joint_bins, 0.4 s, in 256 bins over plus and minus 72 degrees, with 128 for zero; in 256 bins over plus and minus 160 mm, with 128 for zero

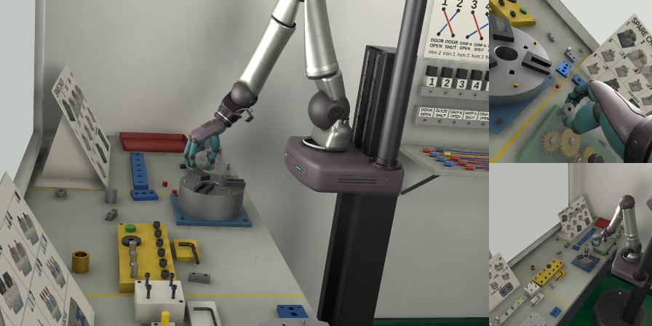R joints 0 20 -26 140 -67 -29 42, 390 -65 71, 0 0 -100, 99 15 0, 21, tips 15 29 123, 24 66 125, 6 65 125, -10 43 56, -22 42 51. Torso joints 705. Base. Camera 741 1627 631, -26 -92 -30, -97 23 11

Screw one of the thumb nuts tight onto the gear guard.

98 128 114 133 191 142 113 17 128 128 128 128 128 128 128 128 128 128 128 128 128 128 128 128 128 128 128
